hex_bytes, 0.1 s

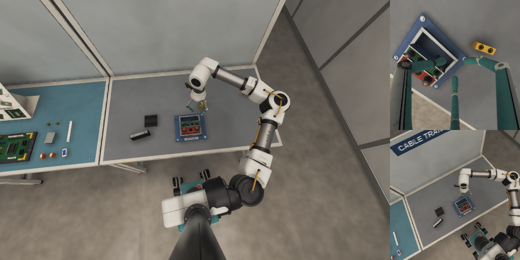R 15 825 464, -1 100 -1, 94 1 34, 46, tips 0 -29 199, 25 14 199, -25 15 199. Base. Camera 945, 0 93 36, 100 0 0

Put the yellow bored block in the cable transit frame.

86482E803804801996BCE800800800800800800800800800800800800
